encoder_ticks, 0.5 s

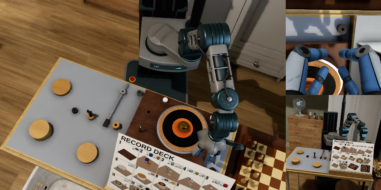R joints -52 41 27 89 6 59 70, 603 198 901, 9 -4 -100, 44 -89 7, 40, tips 0 -30 158, 29 0 157, 0 29 157, -29 0 158. Torso joints 527. Base. Camera 950 -46 2053, -45 -2 -89, -7 100 1
1455,2511,2356,3063,2116,2718,2843,40,0,-30,158,29,0,157,0,29,157,-29,0,158,527,0,0,2048

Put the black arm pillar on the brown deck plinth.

1482,2419,2510,2924,2147,2679,2883,40,0,-30,157,30,0,157,0,28,157,-28,0,158,527,0,0,2048
